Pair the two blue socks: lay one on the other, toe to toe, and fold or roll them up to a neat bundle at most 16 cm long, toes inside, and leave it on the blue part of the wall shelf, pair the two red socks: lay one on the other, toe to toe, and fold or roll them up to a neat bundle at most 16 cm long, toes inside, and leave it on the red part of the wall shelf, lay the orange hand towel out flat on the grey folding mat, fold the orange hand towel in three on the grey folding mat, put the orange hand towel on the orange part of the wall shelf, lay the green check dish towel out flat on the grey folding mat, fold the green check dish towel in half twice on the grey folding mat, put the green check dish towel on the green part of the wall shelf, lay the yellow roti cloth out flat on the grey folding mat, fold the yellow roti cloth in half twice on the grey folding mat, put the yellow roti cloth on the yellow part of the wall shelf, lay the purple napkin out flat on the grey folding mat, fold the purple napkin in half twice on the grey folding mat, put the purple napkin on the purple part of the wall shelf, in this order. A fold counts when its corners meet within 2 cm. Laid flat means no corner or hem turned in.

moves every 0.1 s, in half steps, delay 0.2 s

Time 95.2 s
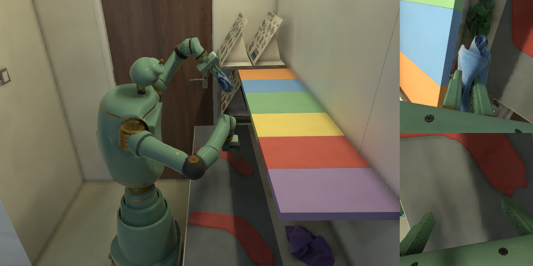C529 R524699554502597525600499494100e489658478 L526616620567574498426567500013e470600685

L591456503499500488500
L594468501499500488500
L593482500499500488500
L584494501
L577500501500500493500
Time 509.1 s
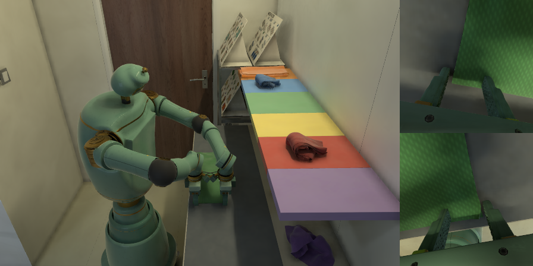C529 R488726510501600504498504400044e466639447 L520726508499600504501496600046e496662574

R499504506 L500506510
R499504506500500500494 L500506510501500502494
R500506507 L500506510
R499506506498500501495 L500504507502500499494
R499504506 L500506507
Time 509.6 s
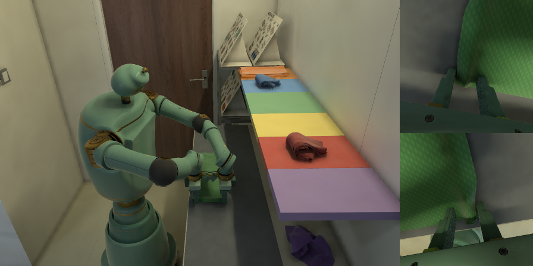C529 R488726511502600504498505400032e466639447 L520726510498600504501496600033e497663576

R499504506498500501494 L500506507500500500495
R499506506 L501506509
R499506506500500500495 L500506507501500502494
R499504506 L500506507
R499506506500500500494 L500506507500500500495
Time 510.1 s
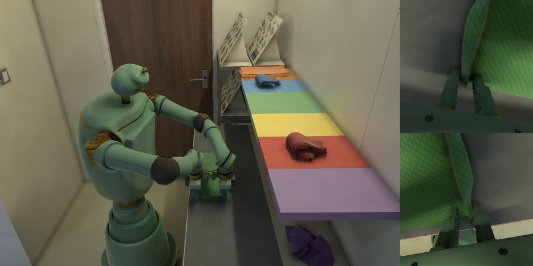C529 R488726513501600504498504400016e467639449 L520726511498600505501495600015e497663577

R497506507 L501506509
R497504507498500501496 L501506509500500500496
R499504506 L501506509
R500506507500500500497 L501506509500498500497
R500506507 L500506510
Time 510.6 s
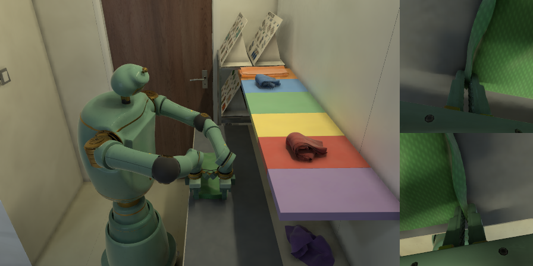C529 R488726514501600504498504400005e468638450 L520726513499600505501495600005e498663579

R499504506
hold
L500506503500500500497
R498506501500500500504 L500506503500500500504
hold
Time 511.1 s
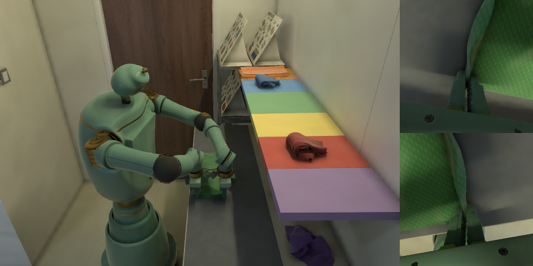C529 R488726515502600504498504400005e468639451 L520726514499600504500496600005e499663580

hold
L501506502
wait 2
R498498501497500500500 L501496504498502501500
R498488501496500501500 L501488504496502501500
R498480501493500500500 L501480504494500499500
R498474501493500500500 L499474506493500500500
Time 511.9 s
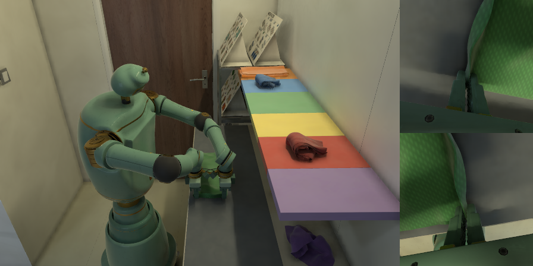C529 R488725515502600502498502400005e469637452 L520725514498600503501497600005e499662582

R498472504493500500500 L496472505494500502500
R497472507492500499500 L499474508494500502500
R498472511490500500500 L500472510491500501500
R499470513490500500500 L501470512491500501500
R499470513490500500500 L501472512491500501500
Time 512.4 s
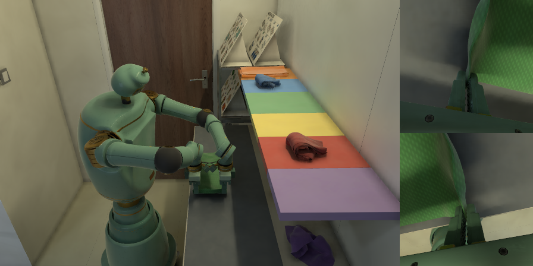C529 R488718516502600495498495400005e470630457 L520718516497600496501504600005e502660589

R499474513493500500500 L501474512491500501500
R501478514491500501500 L502476513491500501500
R501480514490500500500 L502478516491500501500
R500480517490500500500 L500478517490500500500
R500480517490500500500 L500480517490498500500
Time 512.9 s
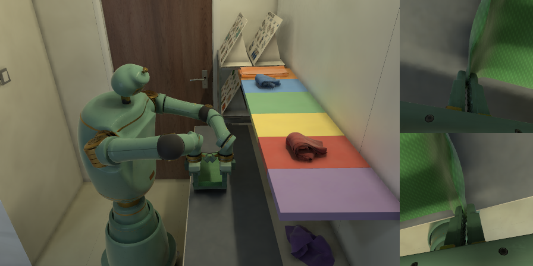C529 R489711520502599487498487401005e472623465 L521711519496599488501512599005e504658597

R499484516492500499500 L499484516491498501500
R501488514493500500500 L499488513494500502500
R499494508496500501500 L499492508
hold
hold
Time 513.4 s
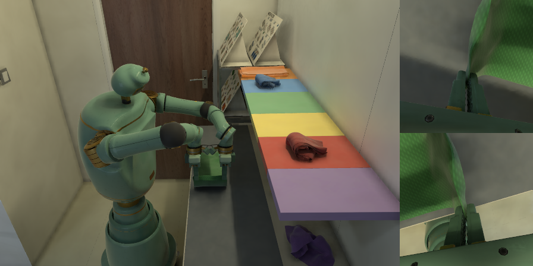C529 R489707524502598479498479402005e473619473 L521707523496598481500519598005e505658604

hold
hold
hold
B500502500
B498508500
B496517500
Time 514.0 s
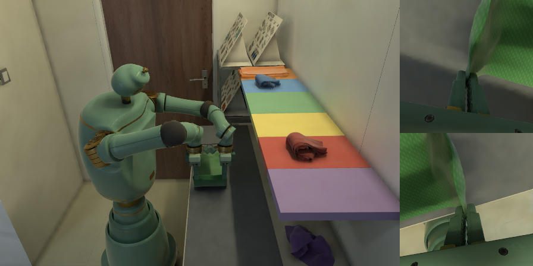C529 R489707524502598479498479402005e473619473 L521707523496598481500519598005e505658605

L499498506497500500500 B495526500
R499498506 B493534500
B491540500
L498498501 B490545499
B489549499
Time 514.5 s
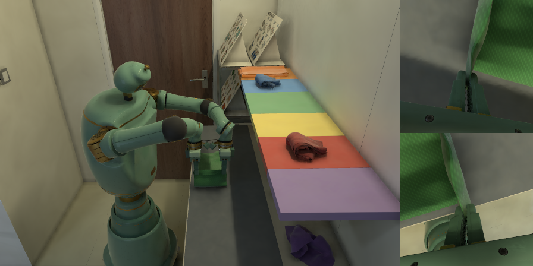C529 R489707538502598479498479402005e473619490 L521707537496598480500520598005e505658621

B489551500
B489550500
B489547500
B490544500
B492540500
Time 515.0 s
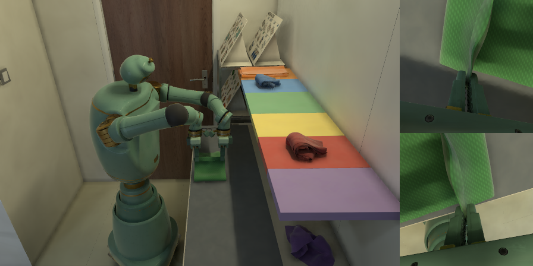C529 R489707568502598479498479402005e473619517 L521707568496598480501520598005e505658649

B493533500
B494525500
B496516500
hold
hold
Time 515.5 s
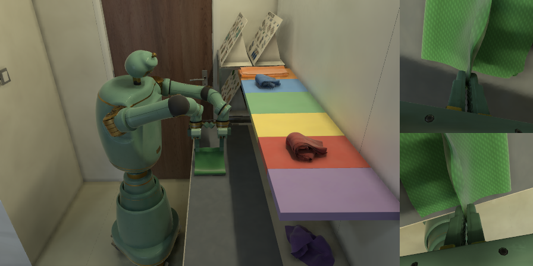C529 R489707584502598479498479402005e473619534 L521707584496598480501520598005e505658666

hold
hold
hold
R499500498 L499498498 B500500500
R500500490 L500500490 B499502502
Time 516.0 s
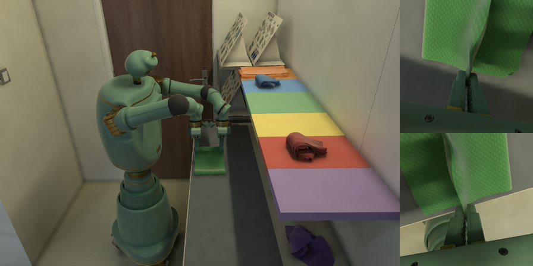C529 R489707585502598479498479402005e473619534 L521707584496598480501520598005e505658666

R502498482500502500500 L500500480500502500500 B497505504
R501498477500504500500 L501498474500504500500 B495507506
R501498470 L501496467 B494508509
R503498463499504498500 L502498459499504498500 B494510510
R504500460497506500500 L503500453499506498500 B493511511
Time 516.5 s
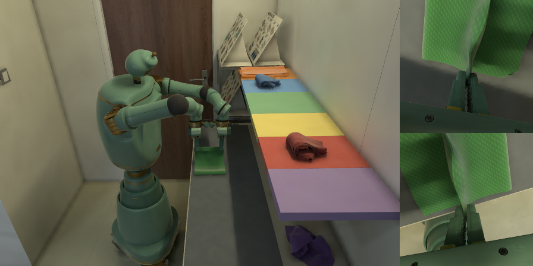C529 R489707585502598480497480402005e472619534 L521707584495598481501519598005e502658664

R504500460498504501500 L505500455 B492512511
R501498460500504500500 L502498454499504498500 B493512511
R502498462500504500500 L501498457 B493511511
R504500465500504500500 L504498460499504498500 B493510510
R501500470500504500500 L503498466 B495509508
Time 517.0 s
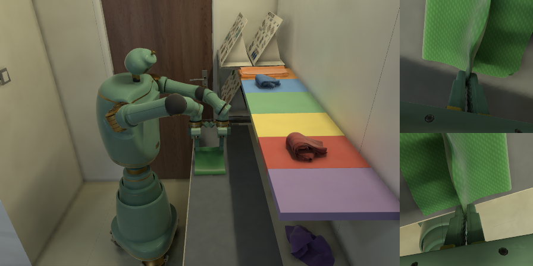C529 R489707584503598479497479402005e469618535 L521707584496598481501520598005e495657662

R499498478 L500498476500502500500 B496507506
R502500486 L501500484 B497504504
R500500493
hold
hold
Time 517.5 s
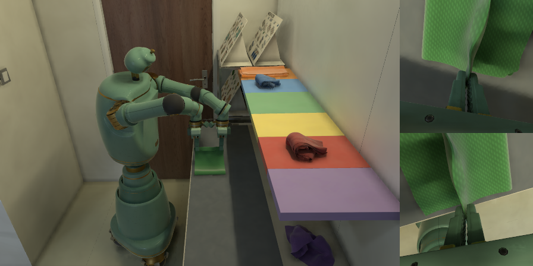C529 R489707584502598480498480402005e468619535 L521707584496598480501520598005e491657660

hold
R498498501
hold
hold
R500502507494500499500 L499504506494500499500
R501504514490500500500 L501508512490500500500
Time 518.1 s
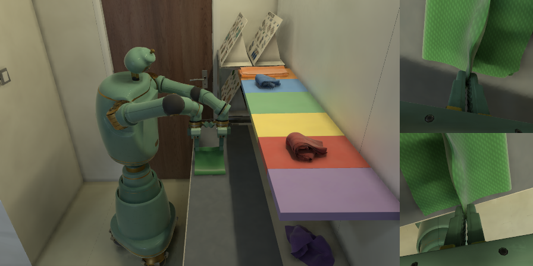C529 R489707584502598479498479402005e468619535 L521707584496598480501520598005e491657660

R501506519486500501500 L502508516486500501500
R501506514484500499500 L499508516486500501500
R498508514484500499500 L498508514486500501500
R498512514484500499500 L497510512484498502500
R498514514483500500500 L498514514481498501500
